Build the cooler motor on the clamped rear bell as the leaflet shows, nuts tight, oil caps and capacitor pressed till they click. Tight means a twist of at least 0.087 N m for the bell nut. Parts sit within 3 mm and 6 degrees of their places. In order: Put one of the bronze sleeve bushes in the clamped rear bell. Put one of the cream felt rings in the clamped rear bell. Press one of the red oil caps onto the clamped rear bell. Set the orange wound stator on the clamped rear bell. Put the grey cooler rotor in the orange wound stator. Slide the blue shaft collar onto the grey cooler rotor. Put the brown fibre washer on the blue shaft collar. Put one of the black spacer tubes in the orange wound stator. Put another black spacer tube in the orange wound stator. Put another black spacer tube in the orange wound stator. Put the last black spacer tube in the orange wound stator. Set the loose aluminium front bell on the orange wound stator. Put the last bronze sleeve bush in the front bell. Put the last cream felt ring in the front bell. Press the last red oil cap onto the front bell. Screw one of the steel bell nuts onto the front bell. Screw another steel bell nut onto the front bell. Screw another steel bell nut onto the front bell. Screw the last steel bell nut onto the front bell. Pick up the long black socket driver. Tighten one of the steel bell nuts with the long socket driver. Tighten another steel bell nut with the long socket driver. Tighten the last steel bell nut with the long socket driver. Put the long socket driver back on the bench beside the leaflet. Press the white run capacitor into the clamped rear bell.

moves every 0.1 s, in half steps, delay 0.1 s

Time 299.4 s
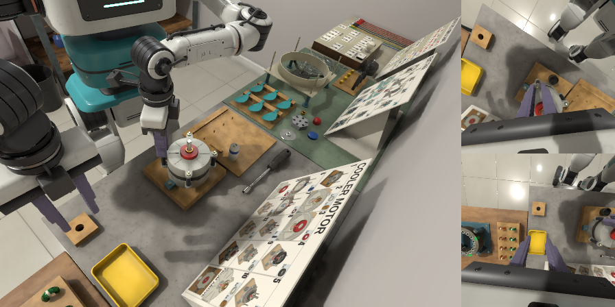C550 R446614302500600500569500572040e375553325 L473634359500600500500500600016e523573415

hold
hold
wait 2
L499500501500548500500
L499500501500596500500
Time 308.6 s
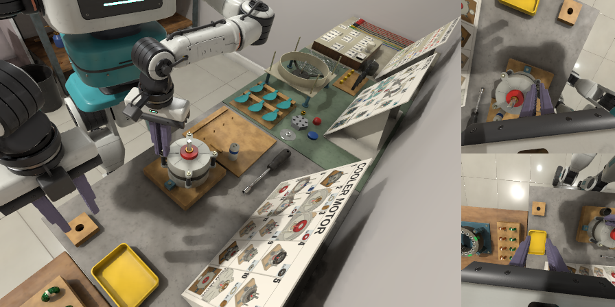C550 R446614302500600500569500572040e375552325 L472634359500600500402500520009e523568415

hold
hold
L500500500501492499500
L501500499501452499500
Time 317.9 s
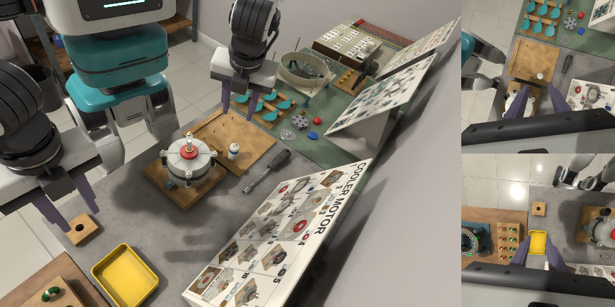C550 R446614302500600500569500572040e375553325 L519607374505597526598500481050e534543430

L544526519514426501500e510524502
L546532518515426502500e511530503
L545532516515426505500e513534505
L543532515514426506500e514532509
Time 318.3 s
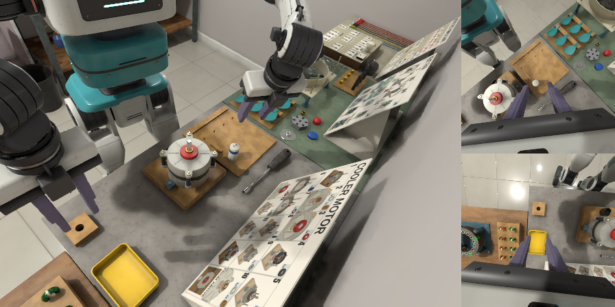C550 R446614302500600500569500572040e375553325 L528613378489594534595501530050e537549430

L545534513512426508500
L545532510511426509500
L545532508509426510500
L545532508508426512500
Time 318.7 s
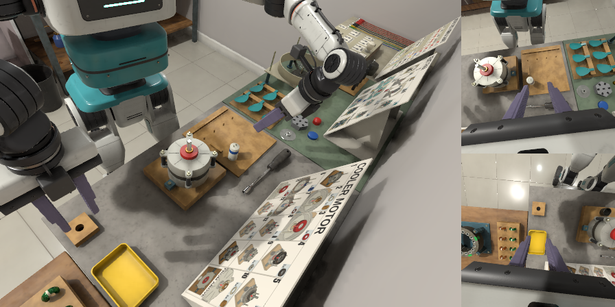C550 R446614302500600500569500572040e375553325 L539620381461588528558500582050e540557433

L546532506504426513500
Re500500500 L547532503502426514500e529526549
L548532502501426516500e529528558
L550532501499426514500
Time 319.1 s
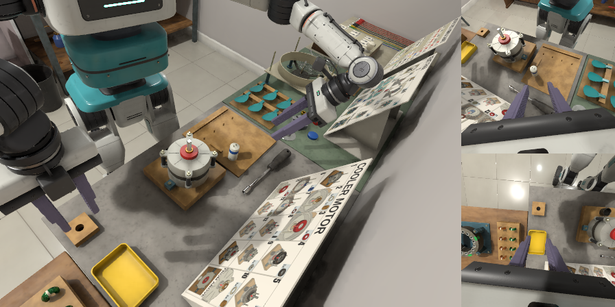C550 R446614302500600500569500572040e375553325 L549628382443582503504500600050e545564441

L548538499497428514500
L544544498494428517500
L527556494491434517500
L514564492488444516500
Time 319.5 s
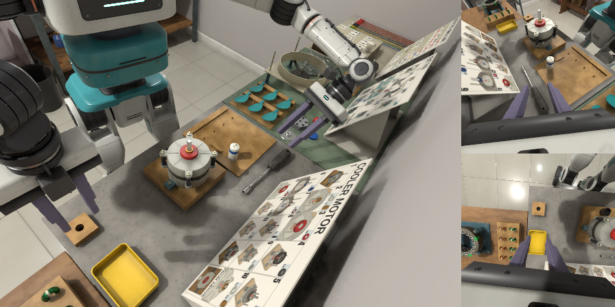C550 R446614302500600500569500572040e375553325 L559637382441574467451500587050e551572458

L506556492488458514500
L503540494491470508500
L500522494496484504500
hold
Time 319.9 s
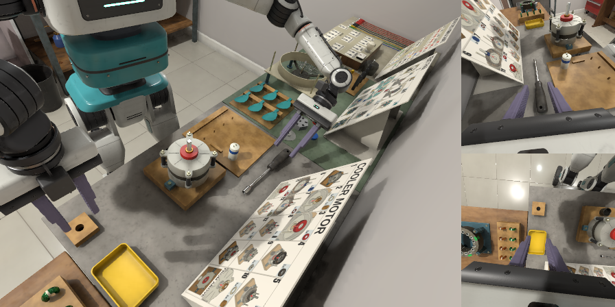C550 R446614302500600500569500572040e375553325 L561648381448566446428500570050e552579473

hold
hold
L497512503499500499500
L496528504
L497542503
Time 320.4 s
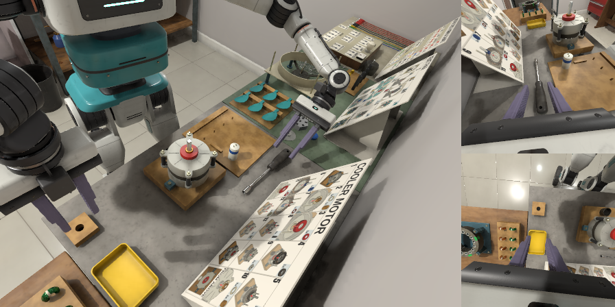C550 R446614302500600500569500572040e375553325 L560649381448566445428500569050e552580474

L499548499
L500544500
L500532500
L500516500500498500500
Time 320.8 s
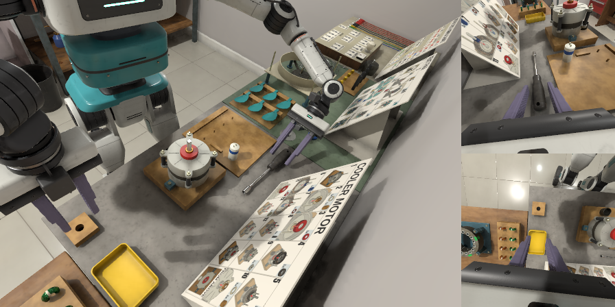C550 R446614302500600500569500572040e375553325 L560658381448566445428500569050e551586471

L499504501500498500460
L500500500500500500460
L501500499500500500460
hold
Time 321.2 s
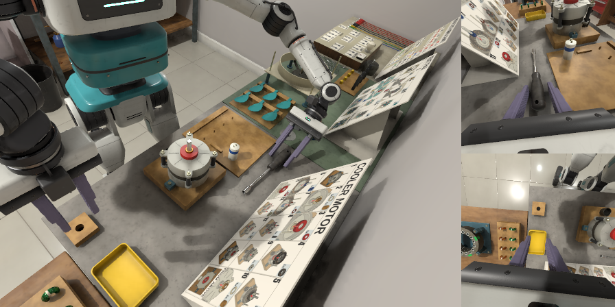C550 R446614302500600500569500572040e375553325 L560660381448566445427500569050e550587471

L499500501500500500467
hold
L500496500
L500480500
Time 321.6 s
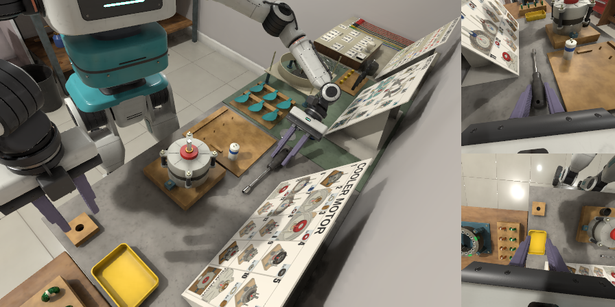C550 R446614302500600500569500572040e375553325 L560660381448566445427500568033e550587471

L501460499
L500434500
L500412500
L497402503501504499500
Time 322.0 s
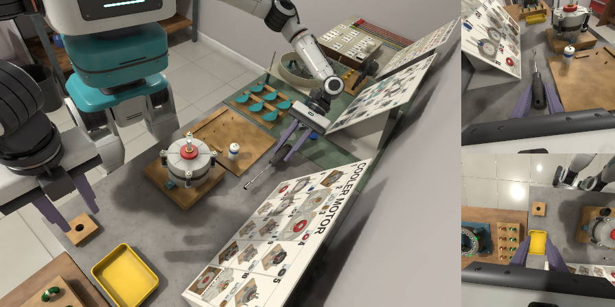C550 R446614302500600500569500572040e375553325 L560652381449566445427500568033e552583474

L488400505506508495500
L476402509513518488500e507438502
L467408514521526478500
L458412517524532470500
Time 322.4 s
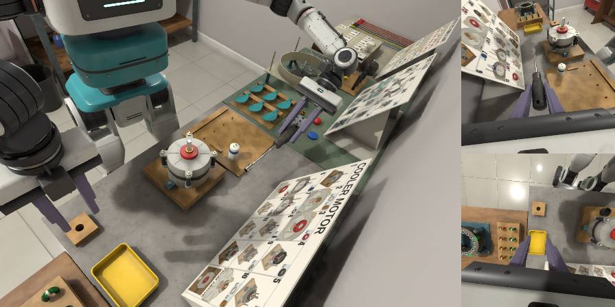C550 R446614302500600500569500572040e375553325 L557631382449572452432501573033e553571478

L455414519526536466500
L458414519523538463500
L457414518520538460500
L455414517519538458500e485428460
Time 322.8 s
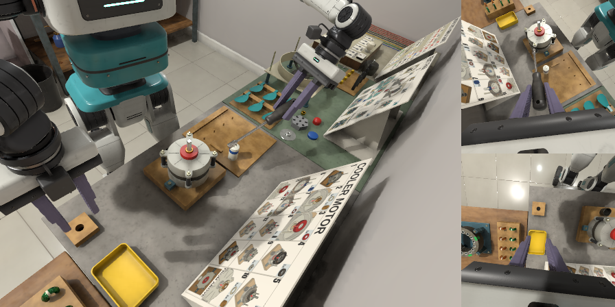C550 R446614302500600500569500572040e375553325 L550614385459588476450501587033e553557472

L456416514516540458500e479426459
L443426506512540457500
L431440498509542456500
L421456491506542459500
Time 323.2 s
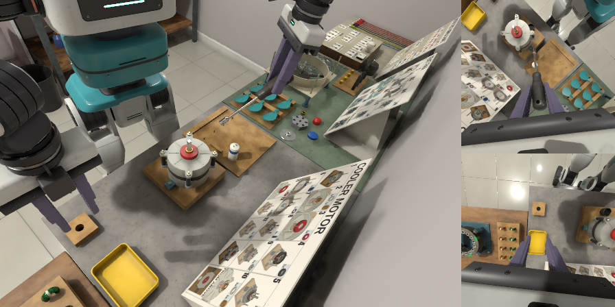C550 R446614302500600500569500572040e375553325 L538594389491600497482501598033e549542464

L414468484500542462500
L410472479496540463500
L409470478494540464500
L409470478492542464500e444446448
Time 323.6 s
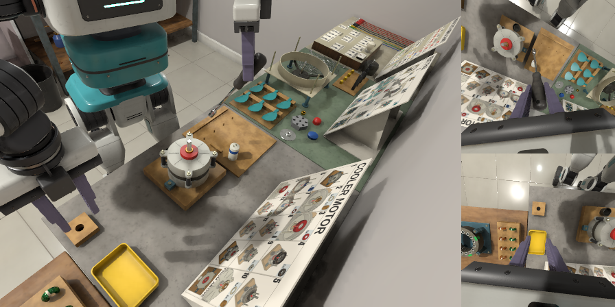C550 R446614302500600500569500572040e375553325 L520585386523597496513501599033e541530452

L408470476489542464500e437444452
L406472475486542464500e431448455
L409480475484540468500
L433510480485534478500
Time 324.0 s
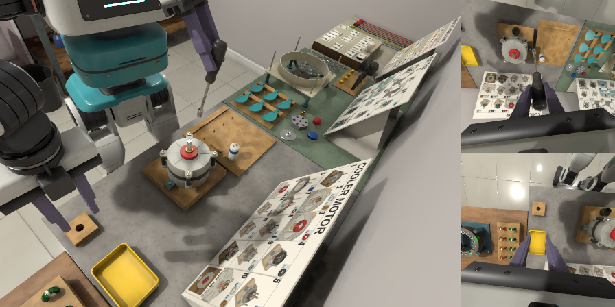C550 R446614302500600500569500572040e375553325 L502580381544588481540500591033e528519441

L461540487491526487500
L483550494496518496500
L494540497500510500500
L499522501
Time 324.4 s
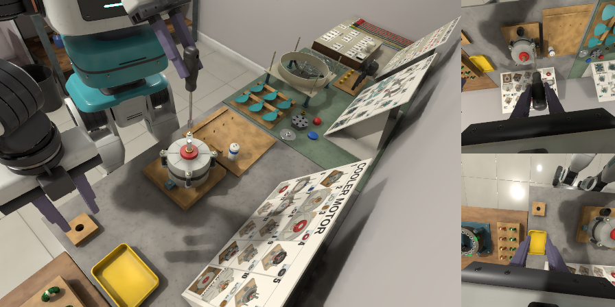C550 R446614302500600500569500572040e375553325 L489585377550577461562500579033e522517435

hold
L500500500
hold
hold
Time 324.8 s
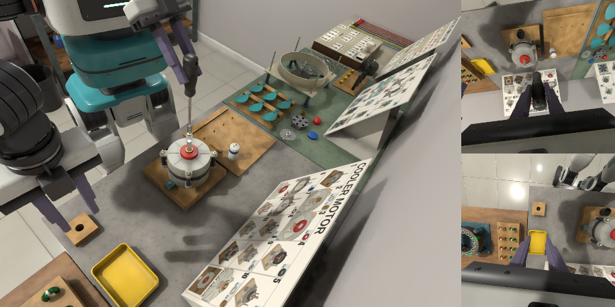C550 R446614302500600500569500572040e375553325 L489588377549578461563500578033e522519434

hold
L500502500
L500504500
L500506500
L499506499
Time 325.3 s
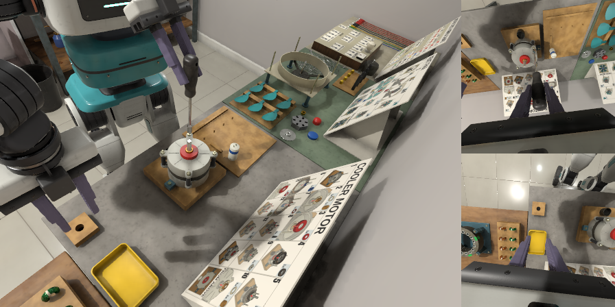C550 R446614302500600500569500572040e375553325 L489588377549578461563500578033e522519434

L499506499
L500506500
L500506503
L499506501
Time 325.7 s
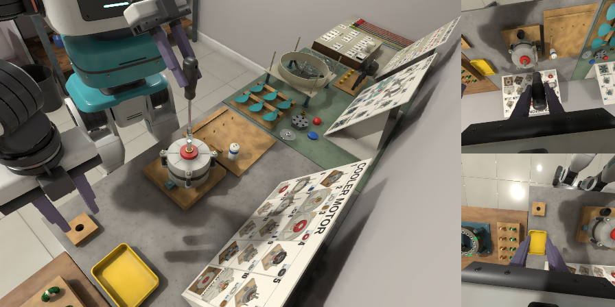C550 R446614302500600500569500572040e375553325 L489589377549578461563500578033e522520433

L500506500
L501506499500502500500
L501506499500510500500
L501506499500518500500
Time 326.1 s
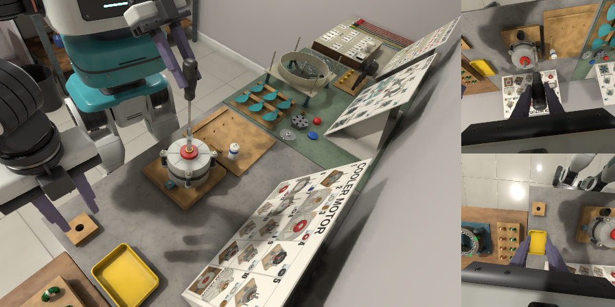C550 R446614302500600500569500572040e375553325 L488590377549578460563500577033e522520433

L501506501500522500500
L501506501500522500500
L500506500501522501500
L501506499503522500500
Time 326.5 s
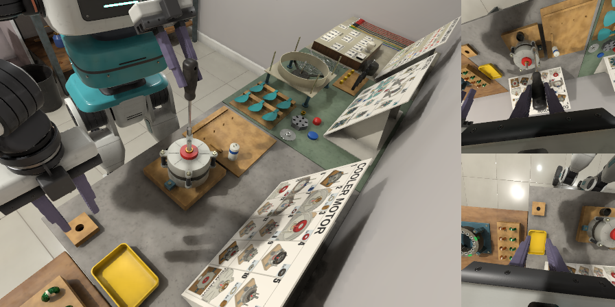C550 R446614302500600500569500572040e375553325 L488591377542577453574500567033e527521437

L500500500503522500500
L499498501500520500500e522506526
L499500501500520500500
L500500500503520500500
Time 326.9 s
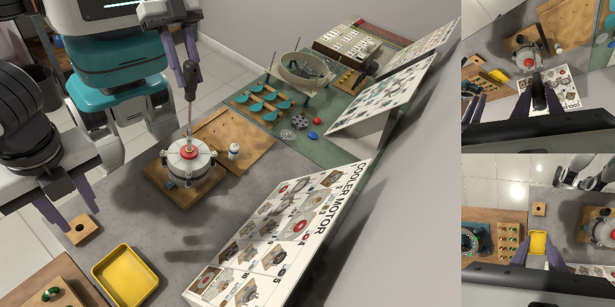C550 R446614302500600500569500572040e375553325 L488591377534578447584500554033e533524443

L500498500503512500500
hold
hold
L500500500500506500500
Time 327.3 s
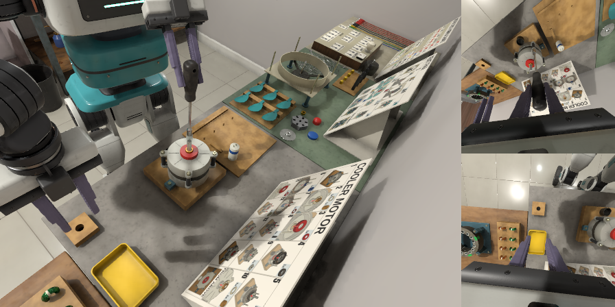C550 R446614302500600500569500572040e375553325 L488591377529578445589500546033e536526446

L500502500500512500500
L500502500500520500500
L499502499500526500500
L499502499500534500500
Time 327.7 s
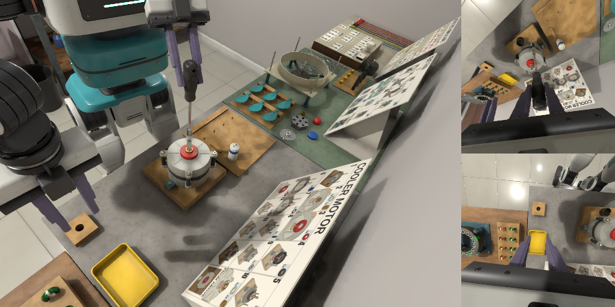C550 R446614302500600500569500572040e375553325 L488591377525578443592500540033e539528449

L499502499500540500500
L497502500500546500500e537538564
L497502500500552500500
L497502500501554501500
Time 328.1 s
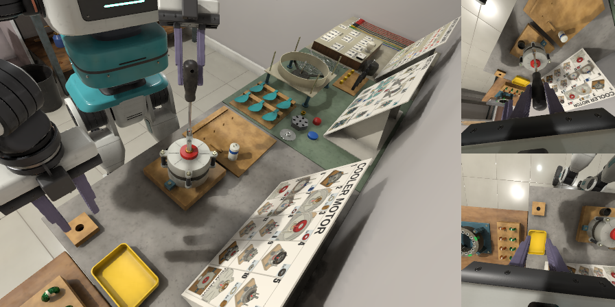C550 R446614302500600500569500572040e375553325 L488591376506578438600500510033e546535460

L497502500501554501500
L496502501500554500500
L496502501500556500500
L496502501500556500500e509532516
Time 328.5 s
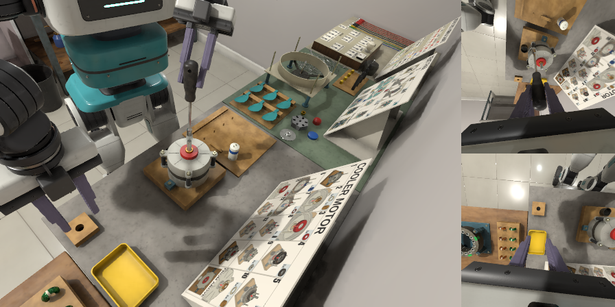C550 R446614302500600500569500572040e375553325 L488591376482578441596500470033e551545471

L497502503501556501500
L497502503501554501500
L497502503500550500500
L497502503500544500500
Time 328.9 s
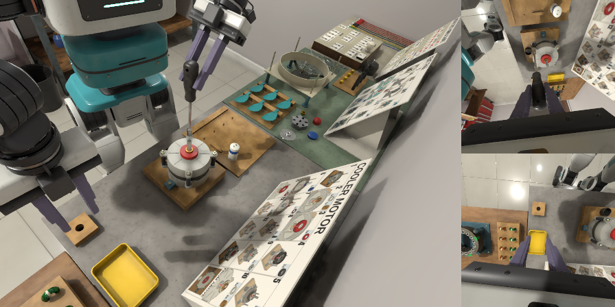C550 R446614302500600500569500572040e375553325 L488591377460578453576500436033e552551472

L497502503500540500500
L497502503500534500500e498508474
L497502503500528500500
L497502503501524501500
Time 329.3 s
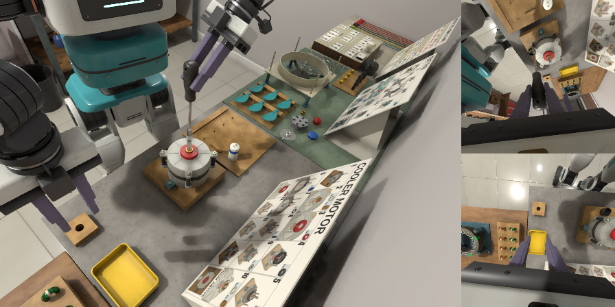C550 R446614302500600500569500572040e375553325 L487591377449578465556500417033e553555467

L497502503501518501500
hold
hold
L499502501500496500500
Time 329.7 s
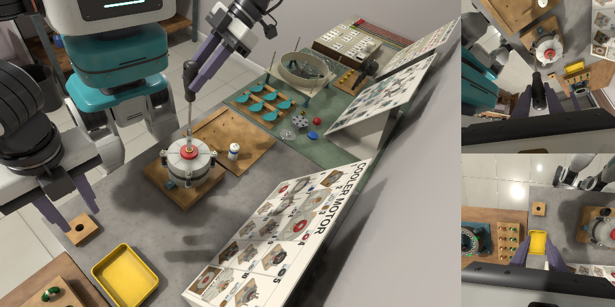C550 R446614302500600500569500572040e375553325 L487591377445578470548500412033e552556465

L500500500501488501500
L500498500501486501500
L500494500
L500488500
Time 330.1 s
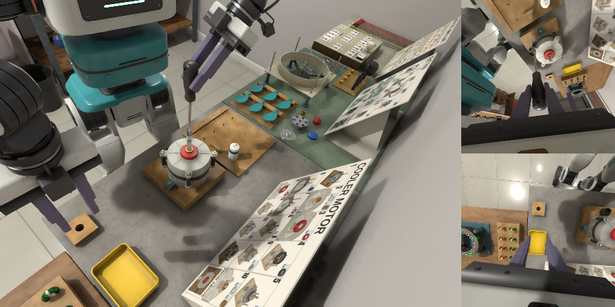C550 R446614302500600500569500572040e375553325 L487592377447578467552500415033e553555467

L500484500503498500500
L500474500500496500500
L500460497500492500500e497476503
L501446483500480500500e493462498
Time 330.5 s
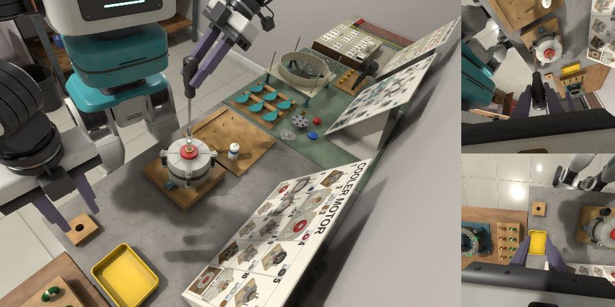C550 R446614302500600500569500572040e375553325 L487588377448578466555500417033e552554466

L503440465500464500500
L505450444499446499500
L509466427497432500500
L508482420499428501500
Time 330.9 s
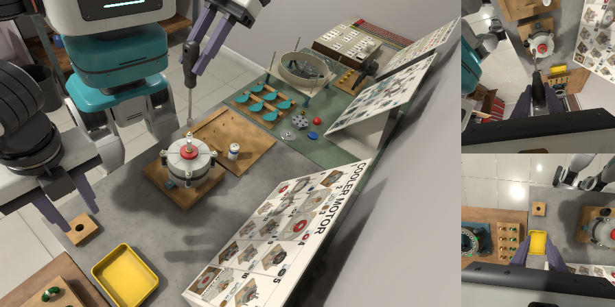C550 R446614302500600500569500572040e375553325 L488576370459579454575500434033e550544464

L508496420499428501500e461434449
L509512418500428500500e449432436
L510526423499430499500
L507540439499440499500
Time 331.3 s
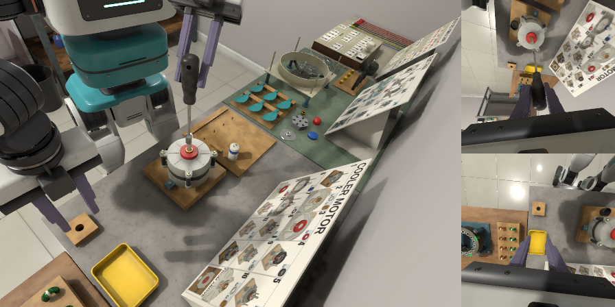C550 R446614302500600500569500572040e375553325 L490575352489579439599500483033e542530453

L506550459497454500500
L505548482499472501500
L502540496500486500500
L501522501
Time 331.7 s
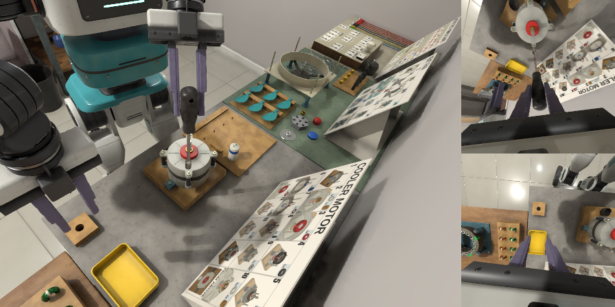C550 R446614302500600500569500572040e375553325 L491585342511578438598500518033e533526440

hold
hold
L500500500
hold
L500502500
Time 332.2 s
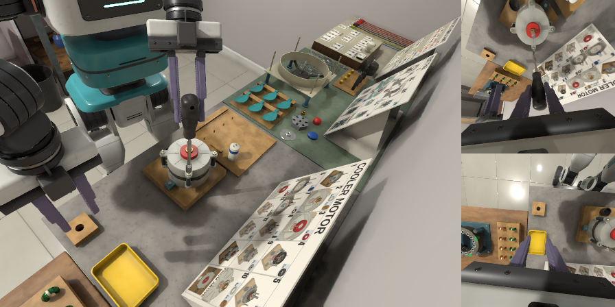C550 R446614302500600500569500572040e375553325 L491588343513578439598500520033e533527439

L499504501
L500506503
L500506500
L500506500
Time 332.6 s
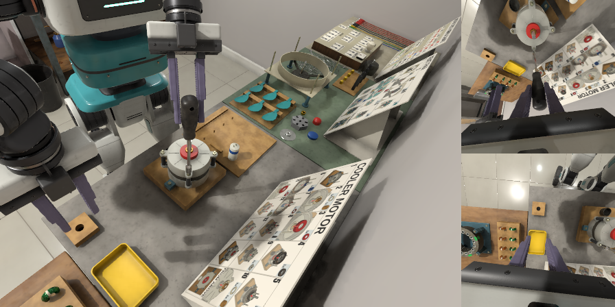C550 R446614302500600500569500572040e375553325 L491589343513578439598500520033e533527439

L500508500
L500508500e497496500
L500506500
L500506500
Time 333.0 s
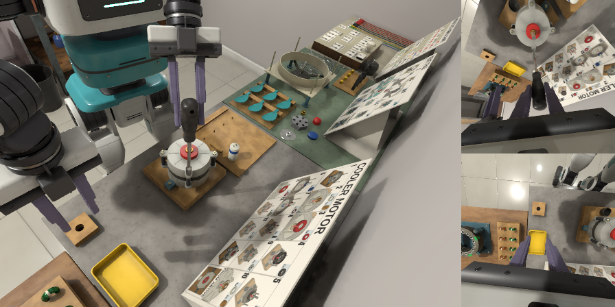C550 R446614302500600500569500572040e375553325 L491590343513578439598500520033e533527439

L500508500
L500508500501510501500
L500508500501520501500
L501508501501524501500
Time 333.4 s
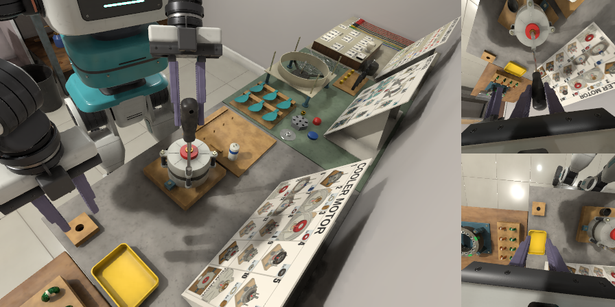C550 R446614302500600500569500572040e375553325 L491590343510578438599500515033e533527440

L500508500501526501500
L500506500501526499500
L500502500500524500500
L500498500500514500500
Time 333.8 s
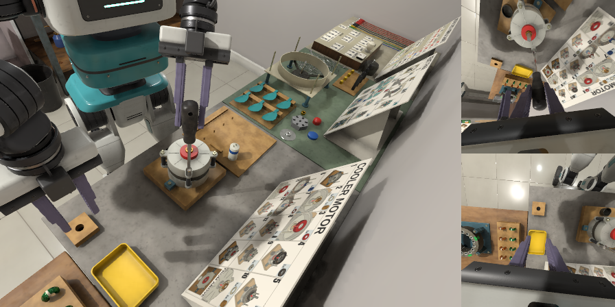C550 R446614302500600500569500572040e375553325 L491591343498578437600500496033e538532443

hold
hold
hold
L500500500500506500500
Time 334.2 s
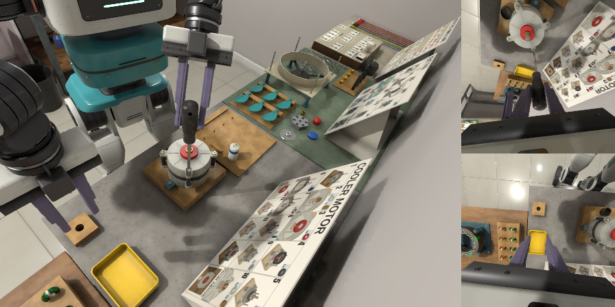C550 R446614302500600500569500572040e375553325 L491591342495578438600500492033e540534444

L500502500501512501500
L500502500501520501500
L497502500500528500500
L497502500500534500500e514524509
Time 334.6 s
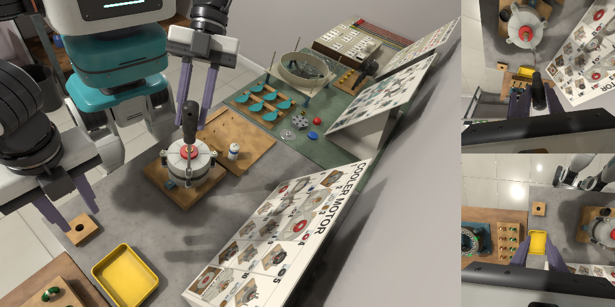C550 R446614302500600500569500572040e375553325 L491591342490578439599500484033e541536445

L497502500500540500500
L497502500500548500500
L496502501500552500500
L497502503500554500500
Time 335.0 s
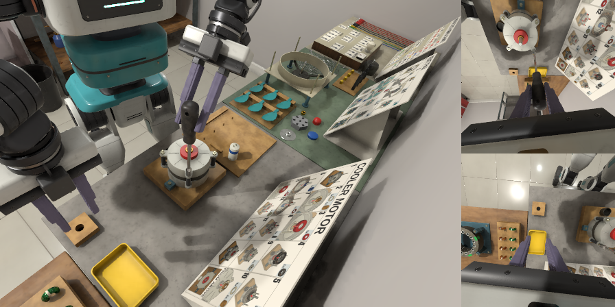C550 R446614302500600500569500572040e375553325 L491592342470579446587500451033e544543446

L497502503500556500500
L496502501500556500500e489530464
L496502501500554500500
L496502501500554500500
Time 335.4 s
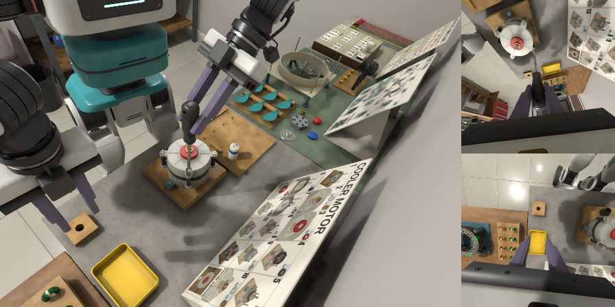C550 R446614302500600500569500572040e375553325 L490592343451579462562500421033e544551441

L497502503499556501500
L497502503499554501500
L497502503500550500500
L497502503499546499500
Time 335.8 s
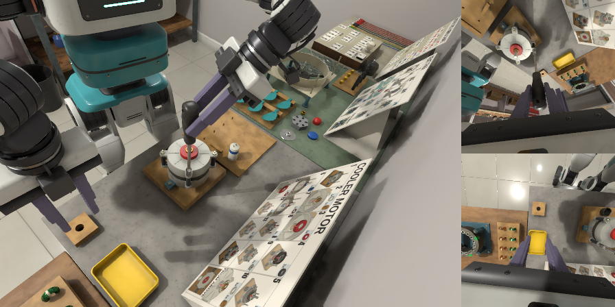C550 R446614302500600500569500572040e375553325 L490592343441578481532501405033e537555429

L497502503499540499500
L497502503500534500500
L499502501500530500500
L499502501500524500500
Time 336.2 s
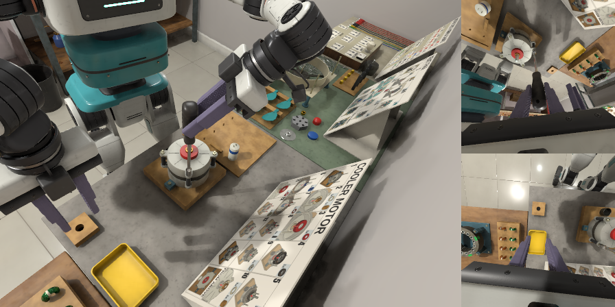C550 R446614302500600500569500572040e375553325 L490592343438578498505501400033e526555418

L500502503499516499500
L500502503499510499500
hold
L500502500499496499500
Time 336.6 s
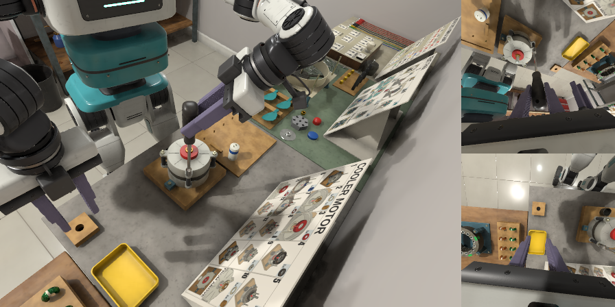C550 R446614302500600500569500572040e375553325 L490592343438578504494500400033e520554413

L500500500499486499500e536498524
L500498500500486500500
L503494500500492500500
L500488500
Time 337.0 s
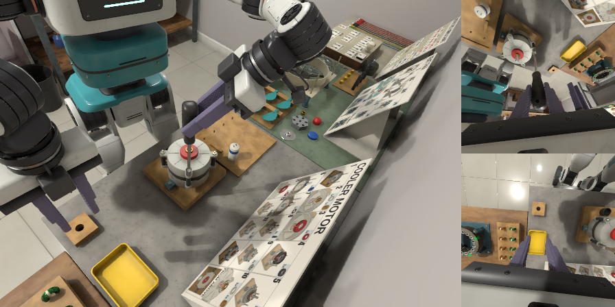C550 R446614302500600500569500572040e375553325 L490591343438578499502500400033e525554417

L500484500500498500500
L500474500500496500500
L503466500500488500500
L510466507500470500500
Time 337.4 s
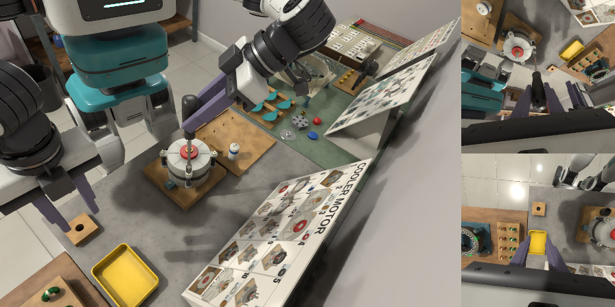C550 R446614302500600500569500572040e375553325 L490587343438578497505500400033e525552418

L516472518500452500500e576488582
L524482527500438500500e582488604
L527490529500432503500e572488611
L527496529500430503500
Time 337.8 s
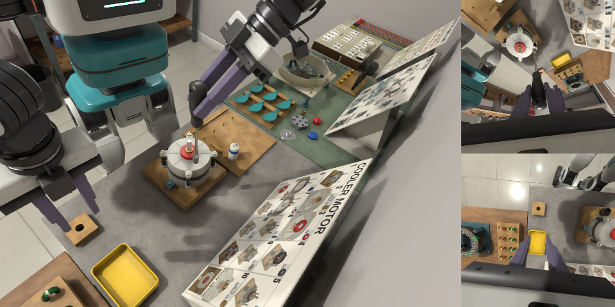C550 R446614302500600500569500572040e375553325 L494582347445579473543499410033e539549434

L527498529501430501500
L528500531501432501500
L528500531501432501500
L528502531501430501500e503458562
